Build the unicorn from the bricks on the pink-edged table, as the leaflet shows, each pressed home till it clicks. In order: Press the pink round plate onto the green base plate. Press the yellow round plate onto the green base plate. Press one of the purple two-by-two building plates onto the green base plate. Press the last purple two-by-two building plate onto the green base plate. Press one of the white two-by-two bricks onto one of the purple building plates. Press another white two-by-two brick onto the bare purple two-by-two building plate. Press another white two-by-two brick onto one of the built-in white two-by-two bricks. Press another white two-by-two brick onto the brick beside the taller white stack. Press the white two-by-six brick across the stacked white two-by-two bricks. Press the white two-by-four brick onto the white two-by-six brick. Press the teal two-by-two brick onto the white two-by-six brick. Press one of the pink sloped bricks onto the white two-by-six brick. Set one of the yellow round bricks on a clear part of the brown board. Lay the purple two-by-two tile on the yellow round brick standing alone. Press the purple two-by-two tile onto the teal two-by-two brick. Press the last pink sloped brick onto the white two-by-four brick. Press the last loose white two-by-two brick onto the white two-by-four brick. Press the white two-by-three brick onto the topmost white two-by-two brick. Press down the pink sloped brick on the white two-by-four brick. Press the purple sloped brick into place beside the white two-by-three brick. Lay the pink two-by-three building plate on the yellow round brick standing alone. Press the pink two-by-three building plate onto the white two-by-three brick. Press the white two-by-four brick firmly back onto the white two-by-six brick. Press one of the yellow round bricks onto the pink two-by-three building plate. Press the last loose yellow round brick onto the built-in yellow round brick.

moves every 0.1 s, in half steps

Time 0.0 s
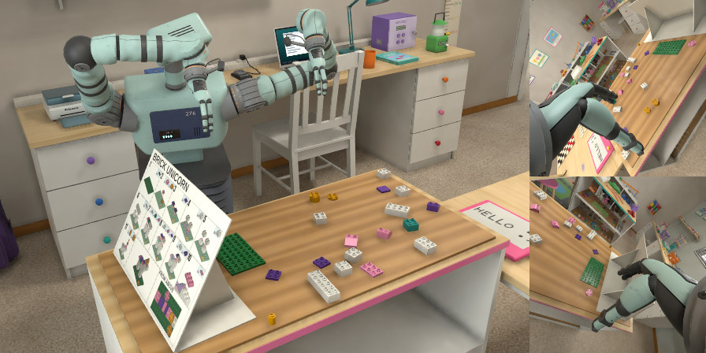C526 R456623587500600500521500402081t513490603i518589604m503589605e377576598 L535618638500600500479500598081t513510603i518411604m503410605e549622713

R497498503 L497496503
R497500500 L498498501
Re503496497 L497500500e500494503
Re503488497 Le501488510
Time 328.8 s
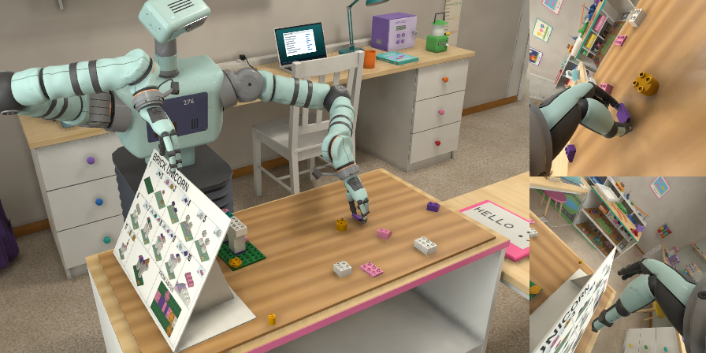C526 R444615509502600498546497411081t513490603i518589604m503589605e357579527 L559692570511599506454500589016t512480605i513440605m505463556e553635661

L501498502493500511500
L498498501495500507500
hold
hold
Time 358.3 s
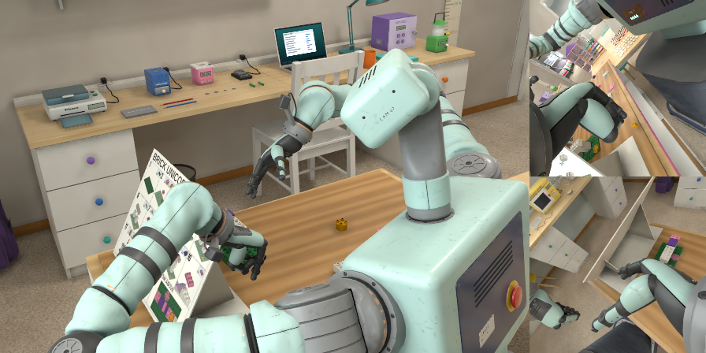C526 R495620487478548415436559549081t513490603i520589604m505589605e590601539 L488645445503600501416503446000t518463567i515460605m505463563e436623372

R495432478364542484500
R496426514356546478500
R497428555348548471500
R499442595341546466500
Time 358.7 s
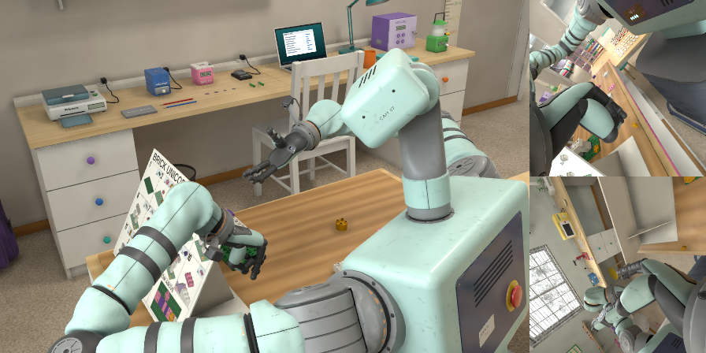C526 R493601488443452433457586475081t513490603i520589604m505589605e598618539 L488645445503600501416503446000t518463567i515460605m505463563e436623372

R504470630337546462500
R514506653335544459500
R528546664333544460500
R546584660333544463500
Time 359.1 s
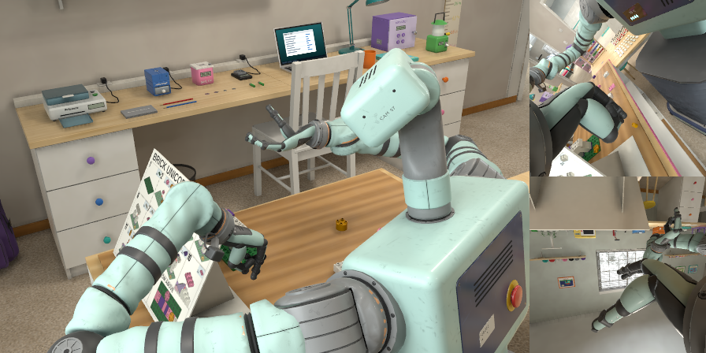C526 R495602523418451531455522414081t513490603i520589604m505589605e613632535 L488645445503600501416503446000t518463567i515460605m505463563e436623372

R564614642335546466500
R584638615344548469500e572546455
R603652588353550472500e573542450
R617654561369552472500e574526448
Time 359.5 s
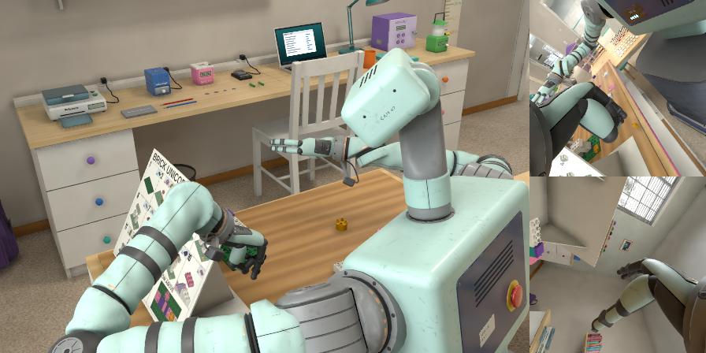C526 R513634551436538567425450456081t513490603i520589604m505589605e630641525 L488645445503600501416503446000t518463567i515460605m505463563e436623372

R623642535389552471500e571514448
R625624515410548471500e564504449
R623606504429542471500e557496452
R618586495443536472500e552488456
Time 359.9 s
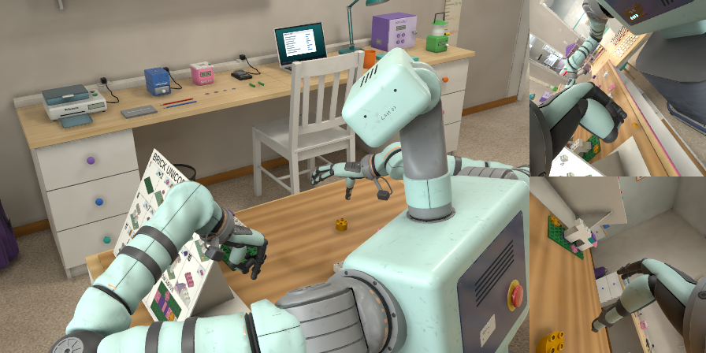C526 R541664555468587538411459521081t513490603i520589604m505589605e645641513 L488645445503600501416503446000t518463567i515460605m505463563e436623372

R609570490454532473500e546484461
R598556486461528475500e537482466
R584542482468522480500e531478471
R570530481473518483500e523480478
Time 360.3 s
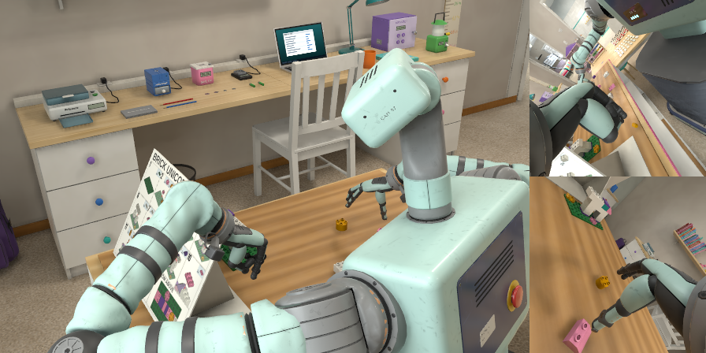C526 R563677552489599513414484548081t513490603i520589604m505589605e655638505 L488645446503600501416503446000t518463567i515460605m505463563e436623372

R557520484480514485500
R541512487485510489500
R524506491491508492500
R509500495
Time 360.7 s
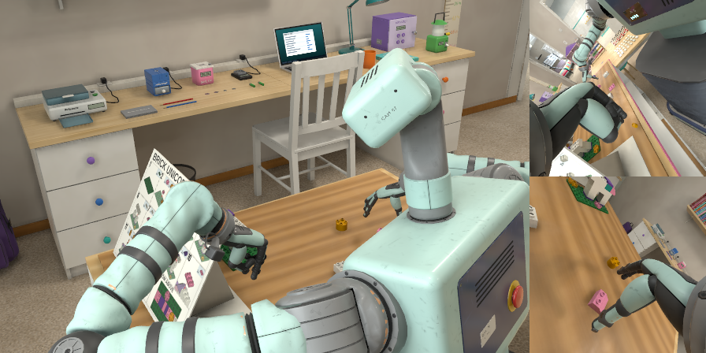C526 R572681549498600502418497557081t513490603i520589604m505589605e658635501 L488645445503600501416503446000t518463567i515460605m505463563e436623372

R503498497
hold
hold
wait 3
R499496496
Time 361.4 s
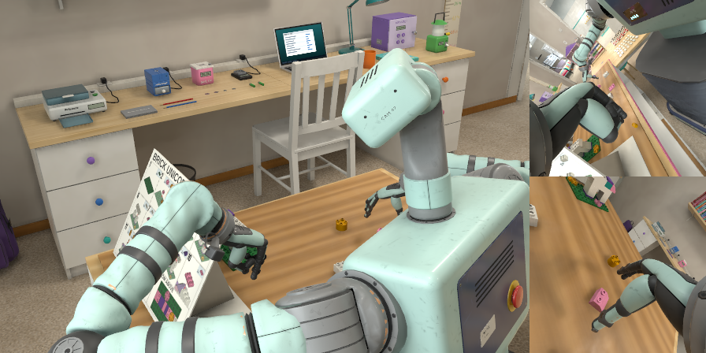C526 R572681549498600502418498557081t513490603i520589604m505589605e658634501 L488645446503600501416503446000t518463567i515460605m505463563e436623372

hold
hold
R499508498500498500500t500501500i500497501m500499500
R500518500500496500500t500506501i500491501m500493500
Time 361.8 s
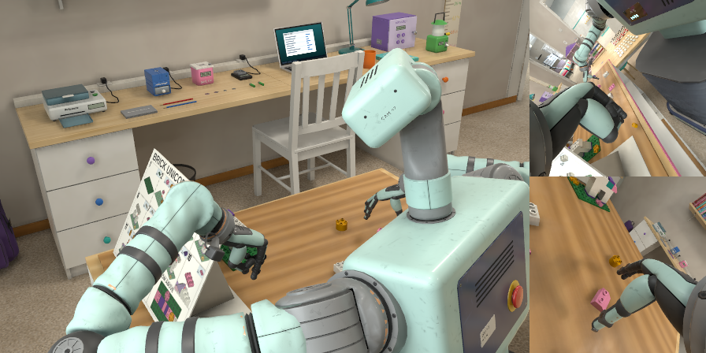C526 R572683548498600501417498556081t513490603i520587605m505589605e658635502 L488645445502600501416503446000t518463567i515460605m505463563e436623372

R500516500501496502500t500511501i500486501m500488500
R502512499501496502500t500515501i500488500m500488500
R502506499t500513500i500490500m500488500
Rt500512500i500490500m500488500
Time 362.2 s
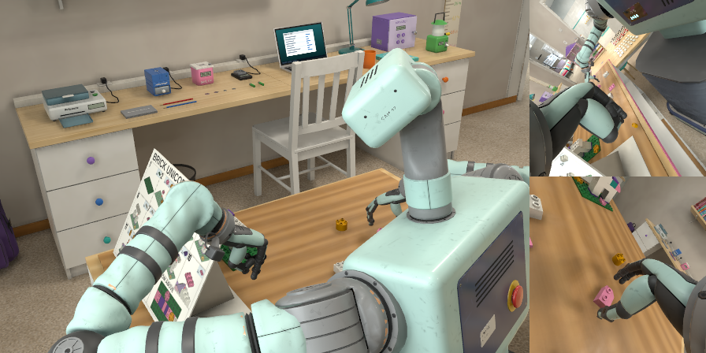C526 R572686549498600502416497554054t513506605i520572606m505574605e657637501 L488645446502600501416503446000t518463567i515460605m505463563e436623372

Rt500505500i500496500m500495500
Rt500505500i500496500m500495500
Rt500504500i500499500m500498500
Rt501514498i500494499m500494499
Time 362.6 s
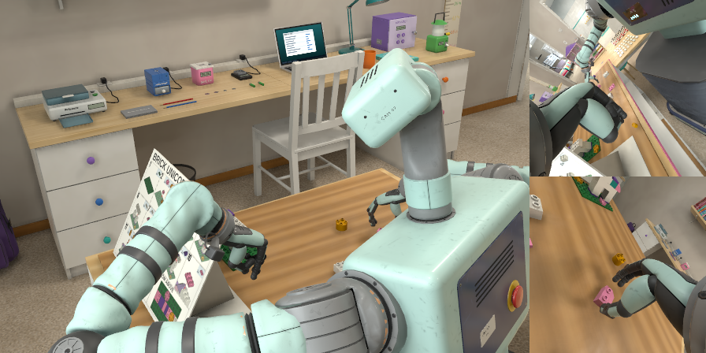C526 R572686549498600502416497554042t513513605i520567606m505568605e657637501 L488645446503600501416503446000t518463567i515460605m505463563e436623372

R502498499t500501500i500499500m500499500
R502510499m500499500
R502522499499500498500
R502524499
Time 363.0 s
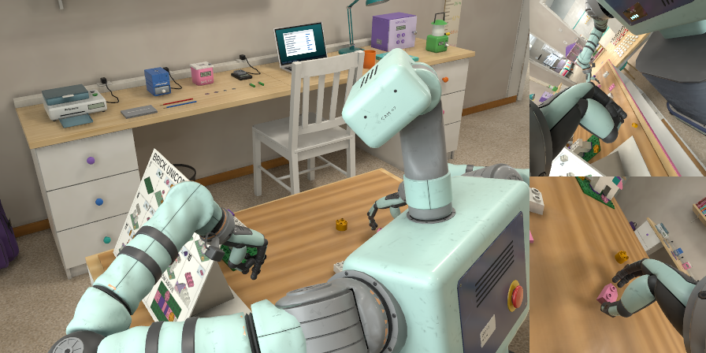C526 R572690549498600501416498554040t513513605i520566606m505566605e657638501 L488645445502600501416503446000t518463567i515460605m505463563e436623372

R502520499
R500508497
hold
hold
Rt500503500i500497500m500497500
